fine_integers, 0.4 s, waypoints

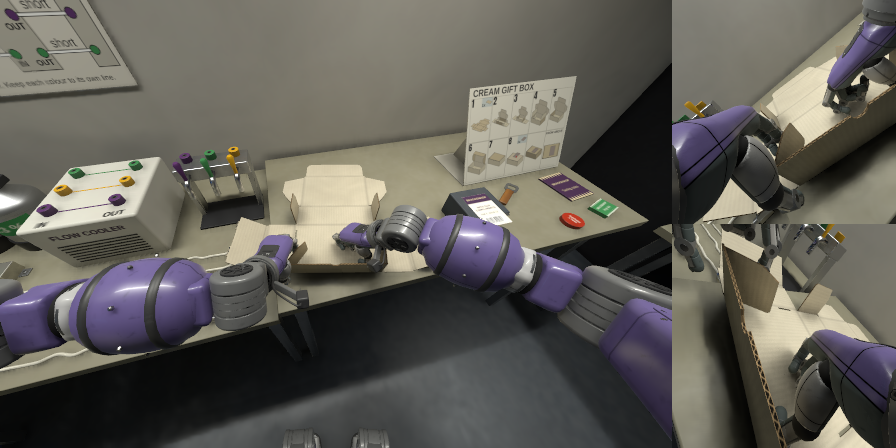R 482 -43 -1, 0 -1 -100, 68 73 0, 30, tips 16 16 107, 16 78 107, 6 44 75, -10 40 66. L 423 109 58, 21 -1 -98, -98 3 -21, 55, tips 15 -12 124, 24 -82 125, 7 -82 125, -10 -41 66. Base. Head 0 50. Camera 158 0 521, 65 0 -76, 0 -100 0
48199,-4301,-77,11546,29185,-78,3011,1590,1601,10700,1585,7850,10726,592,4375,7461,-980,3977,6618,42338,10926,5839,-20755,21492,-2382,5483,1521,-1224,12438,2390,-8235,12548,668,-8178,12541,-1008,-4067,6598,0,0,0,-10,8709

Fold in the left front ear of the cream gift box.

48053,-4329,-1060,11606,29273,-224,3341,1591,1454,10750,1504,8223,10848,599,4316,7484,-957,3947,6662,42625,10116,5896,-20751,21522,-2330,5473,1515,-1147,12425,2457,-8325,12550,596,-8213,12496,-1005,-3974,6607,1,32,2,10,8703
